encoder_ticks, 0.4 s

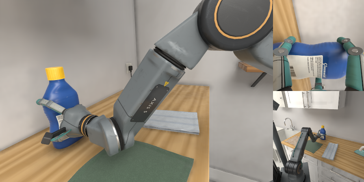R joints -62 54 89 44 -66 34, 510 656 113, 76 66 0, 33 -38 86, 132, tips 0 -76 148, 59 30 148, -69 39 147. Torso joints 499. Camera 29 522 304, 92 -28 -28, -31 -95 -6
1343,2667,3066,2544,1294,2435,132,0,-76,148,59,30,148,-69,39,147,499

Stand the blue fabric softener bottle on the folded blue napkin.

1345,2644,3087,2541,1288,2438,114,0,-53,152,24,22,148,-31,19,152,499
